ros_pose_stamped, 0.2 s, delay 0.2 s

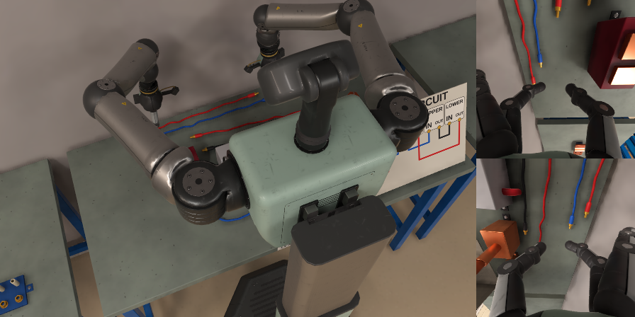R 630 -180 171, 1 -8 -100, 98 18 0, 30, tips 0 -25 145, 23 99 132, 0 23 146, -23 99 132. L 632 263 169, 0 9 -100, -100 9 0, 32, tips 0 26 145, 23 -103 129, 0 -24 146, -23 -102 129. Base. Camera -373 297 1372, 52 -17 -84, -37 -93 -4
right_pose: {position: {x: 0.6305, y: -0.1800, z: 0.1707}, orientation: {x: 0.641, y: 0.766, z: -0.028, w: 0.032}}
right_gripper: {position: 0.0301}
right_thumb: {thumb_x: 0.0000, thumb_y: -0.0246, thumb_z: 0.1448}
right_index: {index_x: 0.0230, index_y: 0.0994, index_z: 0.1320}
right_middle: {middle_x: 0.0000, middle_y: 0.0232, middle_z: 0.1461}
right_ring: {ring_x: -0.0230, ring_y: 0.0994, ring_z: 0.1320}
left_pose: {position: {x: 0.6319, y: 0.2628, z: 0.1694}, orientation: {x: -0.674, y: 0.738, z: 0.031, w: 0.031}}
left_gripper: {position: 0.0322}
left_thumb: {thumb_x: 0.0000, thumb_y: 0.0256, thumb_z: 0.1451}
left_index: {index_x: 0.0230, index_y: -0.1031, index_z: 0.1286}
left_middle: {middle_x: 0.0000, middle_y: -0.0243, middle_z: 0.1462}
left_ring: {ring_x: -0.0230, ring_y: -0.1024, ring_z: 0.1291}
base: {forward: 0.0000, left: 0.0000, turn_left: 0.000}

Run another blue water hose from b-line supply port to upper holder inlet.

right_pose: {position: {x: 0.6298, y: -0.1795, z: 0.1251}, orientation: {x: 0.641, y: 0.767, z: -0.028, w: 0.032}}
right_gripper: {position: 0.0302}
right_thumb: {thumb_x: 0.0000, thumb_y: -0.0251, thumb_z: 0.1452}
right_index: {index_x: 0.0230, index_y: 0.1025, index_z: 0.1291}
right_middle: {middle_x: 0.0000, middle_y: 0.0229, middle_z: 0.1461}
right_ring: {ring_x: -0.0230, ring_y: 0.1025, ring_z: 0.1291}
left_pose: {position: {x: 0.6320, y: 0.2625, z: 0.1240}, orientation: {x: -0.673, y: 0.738, z: 0.031, w: 0.032}}
left_gripper: {position: 0.0328}
left_thumb: {thumb_x: 0.0000, thumb_y: 0.0263, thumb_z: 0.1452}
left_index: {index_x: 0.0230, index_y: -0.1036, index_z: 0.1289}
left_middle: {middle_x: 0.0000, middle_y: -0.0246, middle_z: 0.1462}
left_ring: {ring_x: -0.0230, ring_y: -0.1021, ring_z: 0.1295}
base: {forward: 0.0003, left: -0.0001, turn_left: 0.000}
